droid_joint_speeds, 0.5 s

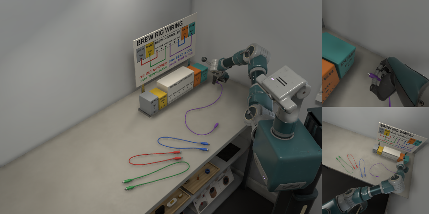R joints 36 117 -94 73 -96 45 -59, 42 -829 39, 14 -18 -97, -79 -62 0, 1, tips 18 35 106, 19 57 109, 6 46 62, -10 43 56, -22 41 51. Torso joints 655. Base. Camera 571 789 1161, -9 -78 -62, -99 12 -1

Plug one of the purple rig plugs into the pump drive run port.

[0.02, -0.18, 0.11, -0.31, 0.09, 0.08, -0.24, 1.00, 0.000, 0.000, 0.000, 0.000, 0.000, 0.000, 0.000, 0.000, 0.000, 0.000, 0.000, 0.000, 0.000, 0.000, 0.000, 0.000, 0.000, 0.000, 0.000]
